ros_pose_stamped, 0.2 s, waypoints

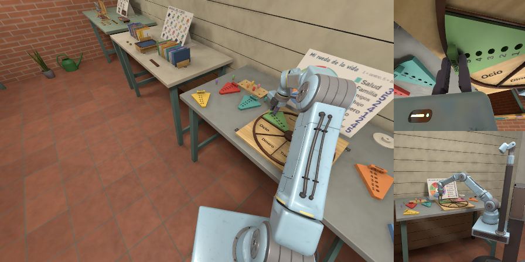R 685 -115 898, 0 0 -100, -91 -42 0, 16. Base. Camera 17 197 1448, 64 11 -76, 16 -99 0
pose: {position: {x: 0.6855, y: -0.1154, z: 0.8983}, orientation: {x: 0.843, y: -0.539, z: 0.000, w: 0.001}}
gripper: {position: 0.0158}
base: {forward: 0.0000, left: 0.0000, turn_left: 0.000}

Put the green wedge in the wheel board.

pose: {position: {x: 0.6854, y: -0.1154, z: 0.8984}, orientation: {x: 0.842, y: -0.539, z: 0.000, w: 0.002}}
gripper: {position: 0.0225}
